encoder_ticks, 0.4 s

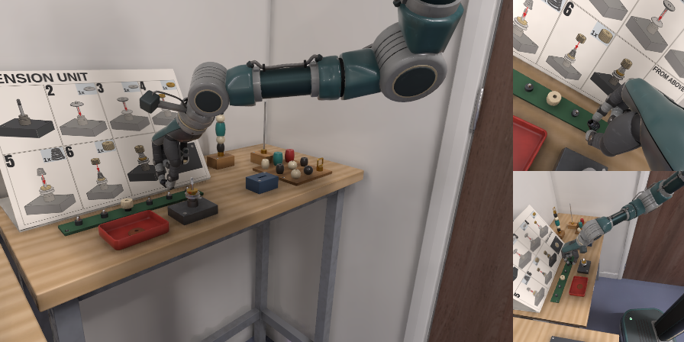R joints 18 36 -40 91 10 -54 57, 555 -192 909, 6 8 -99, 98 -21 4, 6, tips 15 30 125, 16 60 125, 6 43 72, -9 40 64, -22 39 58. Torso joints 914. Base. Camera 26 254 1154, 54 -78 -31, -82 -57 2
2248,2457,1597,3083,2160,1437,2696,6,15,30,125,16,60,125,6,43,72,-9,40,64,-22,39,58,914,0,0,2048

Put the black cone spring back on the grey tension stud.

2188,2547,1653,3129,2351,1604,2689,3,16,33,124,15,59,125,6,43,71,-10,40,64,-21,39,58,914,0,0,2048
